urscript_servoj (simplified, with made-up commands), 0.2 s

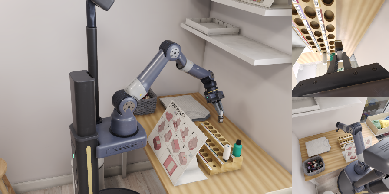R joints 0 50 70 -44 61 103, 622 -134 221, 11 -61 -78, 98 17 1, 17. Torso joints 534. Base. Camera -482 -1271 1034, 42 80 -44, 89 -45 4
servoj([-0.0028, 0.8653, 1.2194, -0.7703, 1.0658, 1.7923])
rq_move(215)
set_torso([0.534])
set_base([0.000, 0.000, 0.0000])

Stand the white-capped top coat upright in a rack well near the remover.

servoj([0.0738, 0.8764, 1.2307, -0.8360, 1.0532, 1.8190])
rq_move(223)
